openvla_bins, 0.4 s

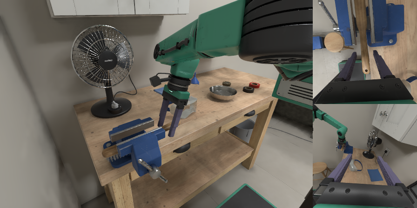R 382 -374 739, -91 36 -19, -38 -58 72, 80. L 32 80 530, -23 92 32, -53 -39 76, 52. Camera 414, -3 -88 -47

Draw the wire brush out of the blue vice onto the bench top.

128 128 128 128 128 128 255 127 131 129 128 128 128 166
